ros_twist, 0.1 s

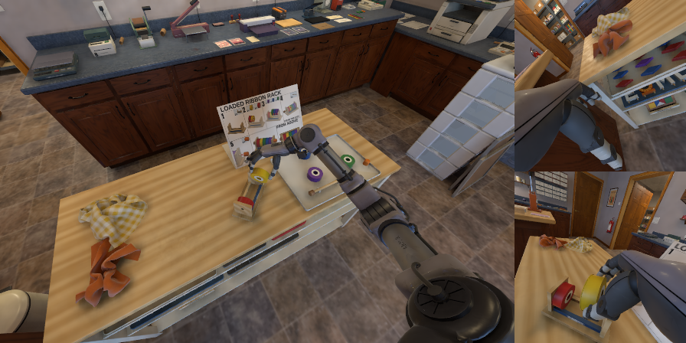R 538 -366 163, -4 46 -89, 83 51 23, 62, tips 19 12 127, 24 88 126, 5 90 127, -18 120 117, -41 108 99. L 352 400 25, 0 0 -100, -100 0 0, 96, tips 15 12 123, 26 -105 124, 5 -106 125, -16 -106 122, -40 -102 103. Base. Head -42 52. Camera 216 -50 746, 46 -41 -79, -67 -74 0

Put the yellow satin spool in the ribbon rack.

right_twist: {linear: {x: -0.013, y: 0.097, z: -0.002}, angular: {x: 0.53, y: 0.25, z: 0.08}}
right_gripper: {position: 0.047}
right_thumb: {thumb_x: 0.000, thumb_y: 0.000, thumb_z: 0.000}
right_index: {index_x: 0.000, index_y: 0.000, index_z: 0.000}
right_middle: {middle_x: 0.000, middle_y: 0.000, middle_z: 0.000}
right_ring: {ring_x: 0.000, ring_y: 0.000, ring_z: 0.000}
right_little: {little_x: 0.000, little_y: 0.000, little_z: 0.000}
left_twist: {linear: {x: 0.000, y: 0.000, z: 0.000}, angular: {x: 0.00, y: 0.00, z: 0.00}}
left_gripper: {position: 0.096}
left_thumb: {thumb_x: 0.000, thumb_y: 0.000, thumb_z: 0.000}
left_index: {index_x: 0.000, index_y: 0.000, index_z: 0.000}
left_middle: {middle_x: 0.000, middle_y: 0.000, middle_z: 0.000}
left_ring: {ring_x: 0.000, ring_y: 0.000, ring_z: 0.000}
left_little: {little_x: 0.000, little_y: 0.000, little_z: 0.000}
cmd_vel: {linear: {x: 0.000, y: 0.000}, angular: {z: 0.00}}
head: {pan: 0.00, tilt: 0.00}
